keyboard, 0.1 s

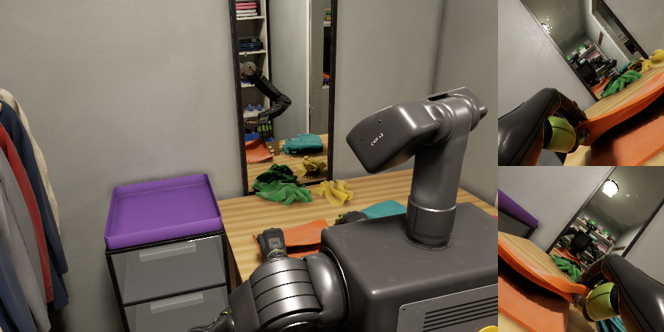R 260 714 1071, -32 70 64, -32 -71 63, 2, tips 16 42 122, 21 59 125, 4 57 124, -13 54 121, -28 56 109. L 37 711 1004, -8 70 71, 8 72 -69, 1, tips 15 -40 124, 22 -56 126, 4 -56 126, -13 -50 122, -27 -52 109. Base. Camera 1580, -2 40 92, 100 6 0

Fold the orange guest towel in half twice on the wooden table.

R> s2 x2 L> s2 x1
